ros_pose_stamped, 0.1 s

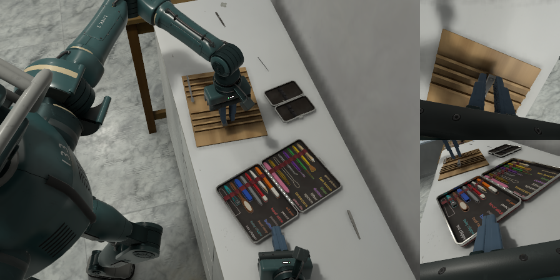R 536 99 816, -19 90 -40, 98 21 1, 0. L 376 392 848, 6 -6 -100, -87 -49 -2, 14. Base. Camera 422 -244 1747, -8 52 -85, 99 16 1
right_pose: {position: {x: 0.5358, y: 0.0994, z: 0.8162}, orientation: {x: -0.524, y: -0.651, z: -0.348, w: 0.425}}
right_gripper: {position: 0.0000}
left_pose: {position: {x: 0.3758, y: 0.3918, z: 0.8481}, orientation: {x: 0.863, y: -0.504, z: 0.040, w: 0.011}}
left_gripper: {position: 0.0140}
base: {forward: 0.0000, left: 0.0000, turn_left: 0.000}

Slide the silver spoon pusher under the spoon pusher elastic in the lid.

right_pose: {position: {x: 0.5354, y: 0.0991, z: 0.8120}, orientation: {x: -0.525, y: -0.653, z: -0.345, w: 0.423}}
right_gripper: {position: 0.0002}
left_pose: {position: {x: 0.3342, y: 0.4323, z: 0.8482}, orientation: {x: 0.849, y: -0.527, z: 0.027, w: 0.007}}
base: {forward: -0.0001, left: 0.0000, turn_left: 0.000}
